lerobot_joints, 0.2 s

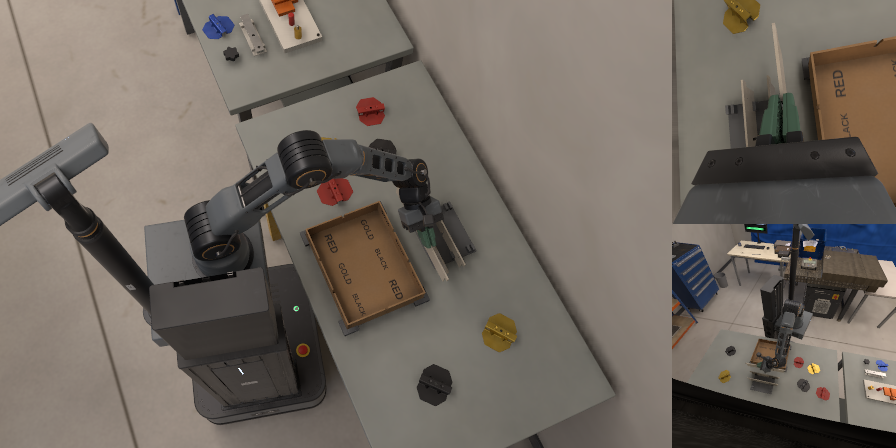R joints 82 41 94 -62 59 -54, -8 -524 123, -73 -18 -65, -23 97 -1, 3. Torso joints 533. Base. Camera -542 -162 1613, 38 -8 -92, -18 -98 2
{"j1.pos": 81.9, "j2.pos": 41.1, "j3.pos": 94.2, "j4.pos": -61.5, "j5.pos": 58.9, "j6.pos": -54.4, "grip.pos": 4, "t1.pos": 533.0, "forward.pos": 0.0, "left.pos": 0.0, "turn_left.pos": 0.0}

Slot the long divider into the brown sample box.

{"j1.pos": 82.8, "j2.pos": 32.4, "j3.pos": 110.3, "j4.pos": -65.3, "j5.pos": 54.9, "j6.pos": -47.4, "grip.pos": 0, "t1.pos": 533.0, "forward.pos": -0.1, "left.pos": 0.0, "turn_left.pos": 0.0}
